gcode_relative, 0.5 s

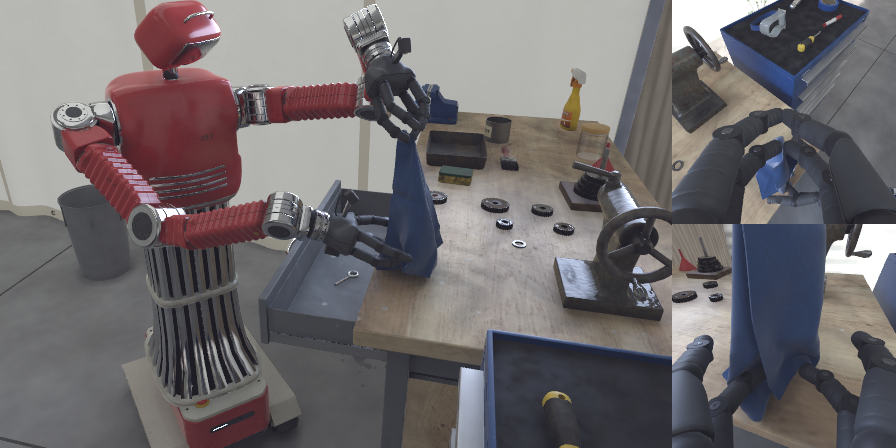R 720 235 227, 43 84 -32, 89 -46 1, 126, tips 18 -77 146, 18 74 146, -18 23 146, -18 -23 146. L 729 247 472, 76 -6 -64, -8 -100 0, 0, tips 18 3 148, 18 -7 149, -18 -9 147, -18 7 148. Camera 1447 -352 744, -76 47 -45, 52 85 1

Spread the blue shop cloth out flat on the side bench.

T1 G91 G1 X-1.7 Y-1.4 Z-0.6 A-0.5 B0.5 C-5.6 S126.1
